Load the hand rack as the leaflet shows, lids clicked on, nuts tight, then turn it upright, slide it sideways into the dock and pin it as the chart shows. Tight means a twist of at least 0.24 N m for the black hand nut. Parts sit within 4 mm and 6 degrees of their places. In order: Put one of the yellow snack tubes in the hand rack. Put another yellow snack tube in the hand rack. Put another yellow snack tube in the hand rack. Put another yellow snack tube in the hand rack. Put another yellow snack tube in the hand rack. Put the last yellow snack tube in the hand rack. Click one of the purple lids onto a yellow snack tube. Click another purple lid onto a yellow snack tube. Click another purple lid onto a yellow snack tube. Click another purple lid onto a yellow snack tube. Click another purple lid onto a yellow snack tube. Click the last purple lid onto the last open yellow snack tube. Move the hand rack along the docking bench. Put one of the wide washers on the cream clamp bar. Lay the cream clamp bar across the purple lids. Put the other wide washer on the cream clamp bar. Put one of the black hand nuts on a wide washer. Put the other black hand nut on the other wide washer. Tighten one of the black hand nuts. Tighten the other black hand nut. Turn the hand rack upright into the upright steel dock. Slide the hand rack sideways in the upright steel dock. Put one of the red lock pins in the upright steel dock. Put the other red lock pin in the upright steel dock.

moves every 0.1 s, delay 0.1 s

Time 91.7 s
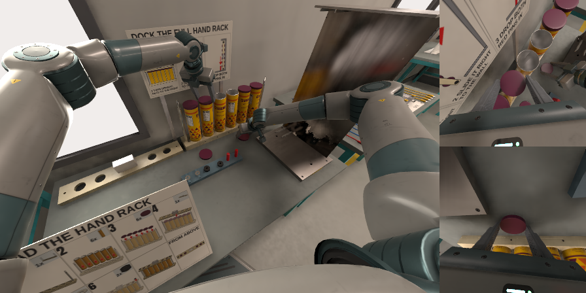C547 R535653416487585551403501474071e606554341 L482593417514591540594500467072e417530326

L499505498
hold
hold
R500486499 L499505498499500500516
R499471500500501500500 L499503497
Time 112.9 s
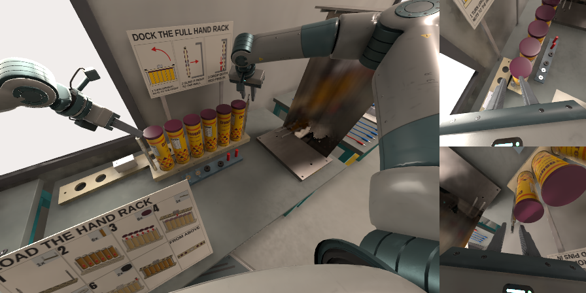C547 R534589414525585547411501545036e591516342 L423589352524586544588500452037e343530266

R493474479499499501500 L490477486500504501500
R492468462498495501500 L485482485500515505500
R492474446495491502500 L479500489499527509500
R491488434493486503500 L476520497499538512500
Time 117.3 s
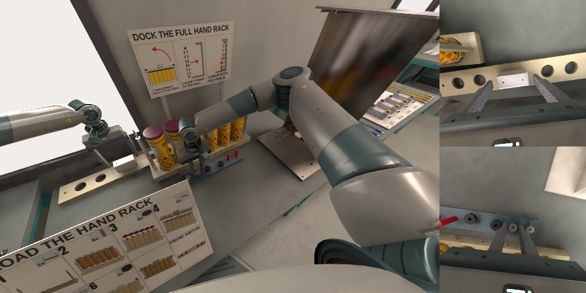C547 R474649346500600500413500450032e552549354 L385639358500600500416500446114e350549283

L501524499
L501515499
hold
hold
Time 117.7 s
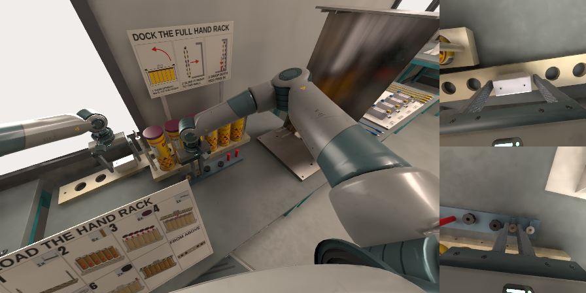C547 R474649347500600500413500450023e552550354 L385648357500600500416500446114e351554284

hold
L501499499500500500460
L501499499500500500460
L501499499500500500468
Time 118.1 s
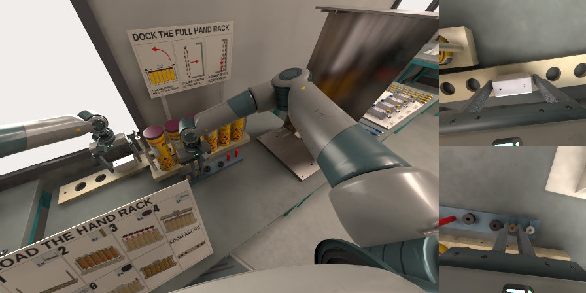C547 R474649347500600500413500450023e552550354 L385649357500600500416500446102e351554284

hold
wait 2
R502485500 L501486499
R505470501500502500500 L500473500
R518453507500513500500 L500457501e500478499
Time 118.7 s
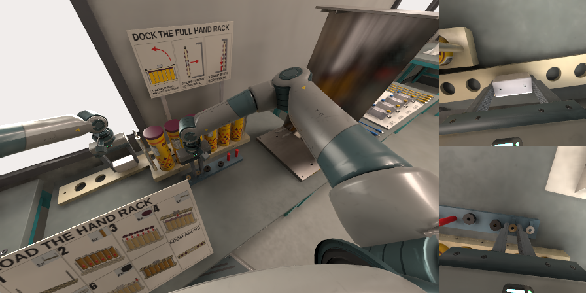C547 R474648347500600500413500450023e552550354 L385648357500600499416499446090e351554284

R534445513500527500500 L502445501
R548441520500539500500e552462494 L503435499
R555440524500544500500e558460490 L504429498
R557441525499546500500 L503426498500501500500
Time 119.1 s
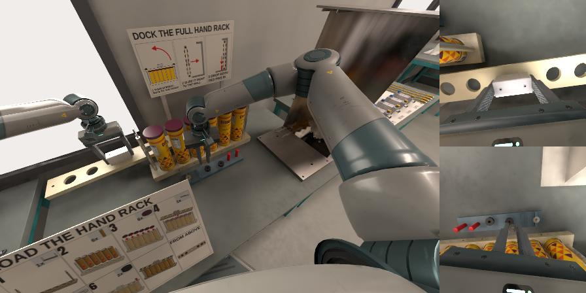C547 R484630351500600500402500478023e564539353 L385631357500600500416499446090e350546282

R558441526499547500500 L502427497
R558442526500548500500 L502427497
R559441526500548499500e553467477 L503427497
R559442525500547499500 L503426497501501500500
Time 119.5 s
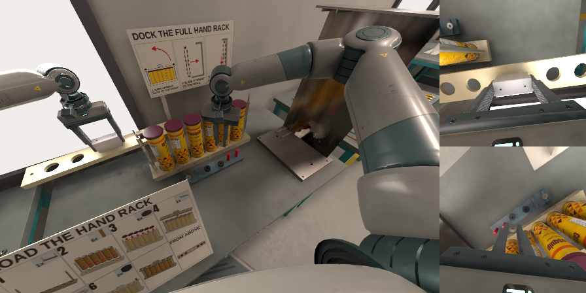C547 R503611360499600500405499531023e583527347 L385608357500600499415499447090e350536280

R559441526500547499500 L504426497
R559442525500547499500 L504426498e510468502
R556444525500545499500 L507429500500501500500e513467504
R548453521500538500500 L521438507
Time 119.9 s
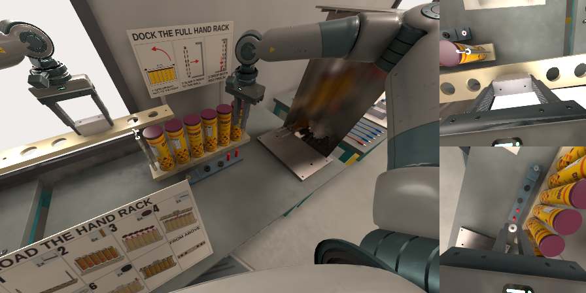C547 R521592369500600500435500576023e599517339 L386585356500600500415500448090e351526278

R537463516500530500500 L536452514
R523478509500518500500 L550471522
R512489504500509499500 L558485527
L562494529500501500500e541491542
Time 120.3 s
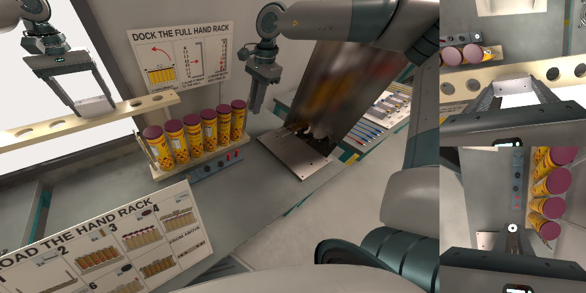C547 R533581374499600499462500593023e607512332 L397571361500600499415499448090e358517285

R501498499 L564497530501502500500e544492542
L564497529e547493541
L564497529e550496541
L564497529e553498540
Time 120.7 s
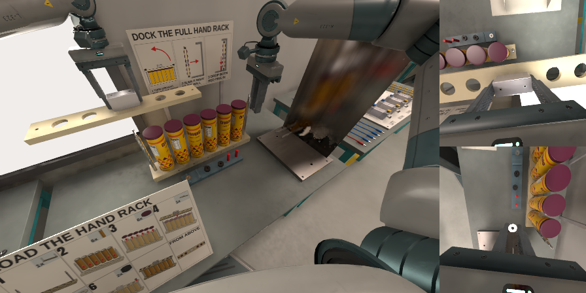C547 R533580374500600499463501593023e608512332 L417571371499600499414499449090e371514297

L564498529500501500500e556499538
L563499529e559500536
L563498529e562502534
L563498529501501500500e565504532
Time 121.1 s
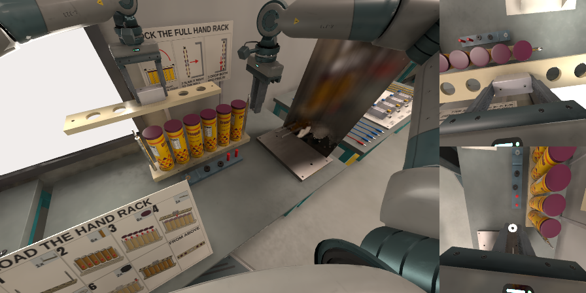C547 R533580374500600500463501593023e607512332 L441571382499600499414499450090e394513312

L562499529e567506529
L558501528e568509526
L553503526e567511522
L545503523e562512518
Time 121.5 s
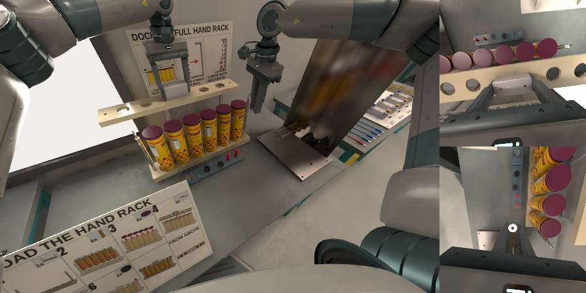C547 R533581374500600500463500593023e607512332 L458572391499600499413499450090e409515319

L536503518e553512513
L522501511e537509508
L510499504e521506504
Le510503502
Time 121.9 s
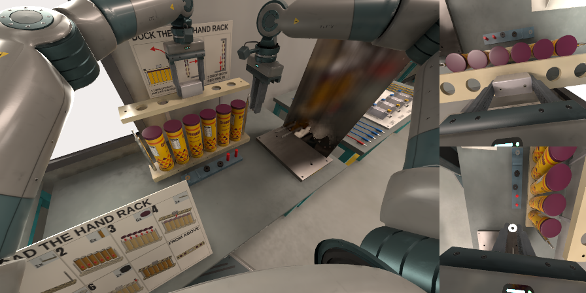C547 R533581374500600499463500593023e607511331 L470574397499600499413499450090e426518323

hold
hold
L499497498
hold
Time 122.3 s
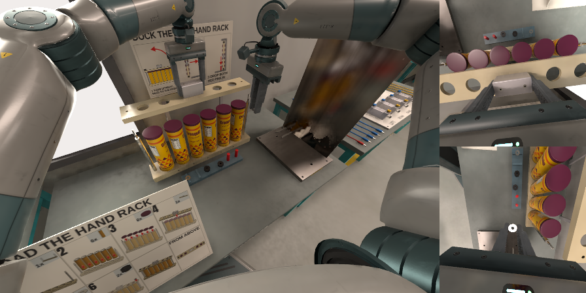C547 R533580374500600500463500593023e607512332 L470574397499600500413499450090e428518324

hold
R498499498
hold
hold
